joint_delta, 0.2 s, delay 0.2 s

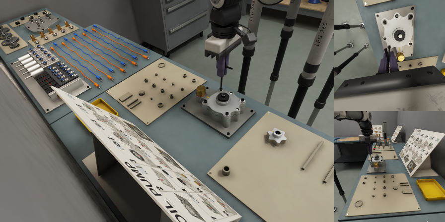R joints 51 103 -80 137 -75 86 -18, 542 113 124, 1 2 -100, 97 26 2, 4. Torso joints 576. Base. Camera 923 521 527, -28 -65 -71, -85 51 -13

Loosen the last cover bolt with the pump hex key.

R497477500497492515336496
